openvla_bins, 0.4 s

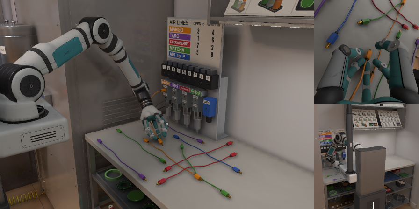R 8 148 1322, 35 89 -28, -93 29 -24, 29, tips 0 -27 147, 43 -14 147, 14 20 146, -10 13 147, -12 -4 147. Base. Camera 594, 0 -95 -32

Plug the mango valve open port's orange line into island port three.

128 128 128 128 128 128 19 128 139 128 117 132 130 122 119 128 128 128 128 128 128 128 128 128 128
